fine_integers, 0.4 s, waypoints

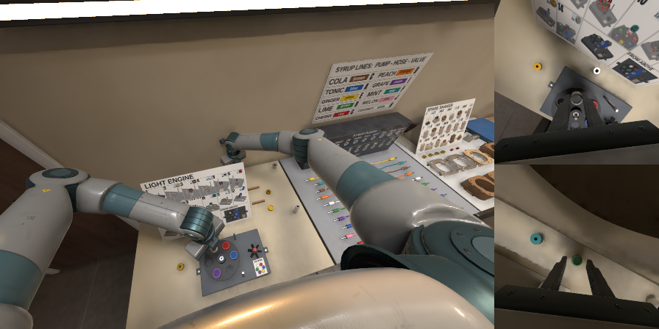R 719 -112 46, 12 4 -99, 33 -94 0, 48. L 325 57 118, 0 0 -100, 64 -77 0, 28. Base. Camera 132 -22 810, 62 -18 -76, -28 -96 0
71922,-11246,4601,-30723,-5289,-1891,4840,32472,5652,11827,29536,10600,-52,2837,0,0,0

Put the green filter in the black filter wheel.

71791,-11255,4135,-30719,-5291,-1894,4840,32617,5754,11570,29538,10599,-50,2048,20,1,1
